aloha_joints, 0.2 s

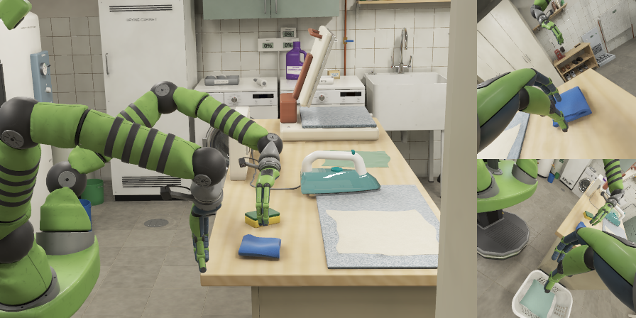R joints 34 19 27 92 3 77 -106, 540 -357 1029, 1 -9 -100, -14 99 -9, 50, tips 15 8 146, 23 73 144, 6 73 144. L joints 19 43 27 83 22 59 -101, 661 116 949, -1 -34 -94, 1 94 -34, 45, tips 15 -11 146, 23 -71 144, 6 -71 144. Torso joints 405. Camera 713 -1742 1621, -6 97 -25, 100 6 -3
[0.335, 0.752, 0.464, 1.456, 0.389, 1.028, -1.770, 0.38, 0.015, -0.011, 0.146, 0.023, -0.071, 0.144, 0.006, -0.071, 0.144, 0.596, 0.325, 0.473, 1.609, 0.047, 1.344, -1.845, 0.43, 0.015, 0.008, 0.146, 0.023, 0.073, 0.144, 0.006, 0.073, 0.144, 0.405]

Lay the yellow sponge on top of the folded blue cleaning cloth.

[0.347, 0.666, 0.425, 1.502, 0.382, 0.981, -1.698, 0.63, 0.015, 0.006, 0.144, 0.023, -0.087, 0.144, 0.006, -0.088, 0.144, 0.596, 0.325, 0.473, 1.609, 0.047, 1.344, -1.845, 0.43, 0.015, 0.008, 0.146, 0.023, 0.073, 0.144, 0.006, 0.073, 0.144, 0.405]
